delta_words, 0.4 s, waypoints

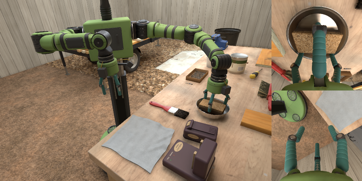R -128 362 643, 6 100 1, 68 -4 -74, 73. L 348 495 661, 0 100 0, -99 0 15, 95. Camera 529, -4 50 87, 100 8 0

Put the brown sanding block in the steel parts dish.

R right 16 down 14 away 2 cw 13 close 9 L up 39 close 39
